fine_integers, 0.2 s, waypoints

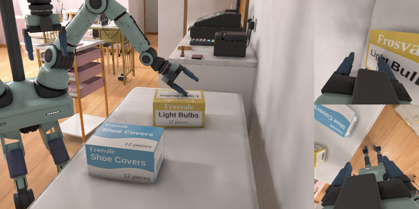R 293 50 373, 0 0 -100, 0 -100 0, 94. L 329 616 164, 55 61 -56, -38 -42 -83, 72. Camera 1262 -156 583, -78 50 -39, 54 84 -1
29254,4951,37257,-31413,5,-4,9400,32865,61586,16372,-20545,7908,-4170,7203

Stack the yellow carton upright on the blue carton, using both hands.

29300,5007,37248,-31415,6,-4,9400,31047,59160,15683,-20647,7999,-4190,7400
